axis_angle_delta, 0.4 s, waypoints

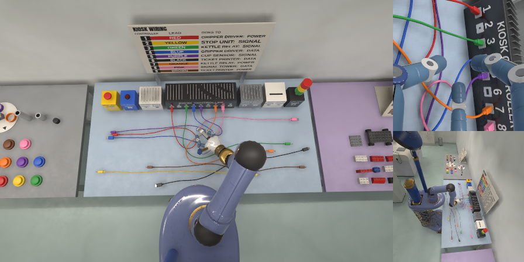R 491 18 90, 68 58 -46, 74 -50 46, 32, tips 0 -24 147, 21 12 147, -21 12 147. Base. Camera 189 39 1264, 26 0 -97, -3 -100 0

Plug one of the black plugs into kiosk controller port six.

position: -6.8 5.0 -0.3; rotation: -0.07 0.06 1.00 25.6; gripper: 3.2; index: 0.0 0.0 0.0; middle: -0.1 0.0 0.0
base: 0.0 0.0 0.0
